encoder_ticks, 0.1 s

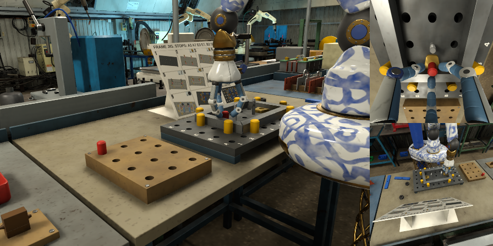R joints 46 20 14 133 -11 29 -128, 331 -182 78, -2 0 -100, -26 97 0, 30, tips 0 -23 146, 22 13 146, -17 10 145. Torso joints 594. Base. Camera 432 638 298, 2 -96 -29, -100 -1 -2
2566,2277,2203,3559,1920,2376,593,30,0,-23,146,22,13,146,-17,10,145,594,0,0,2048

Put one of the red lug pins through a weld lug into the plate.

2565,2278,2202,3558,1919,2376,594,42,0,-27,146,23,14,146,-29,16,147,594,0,0,2048
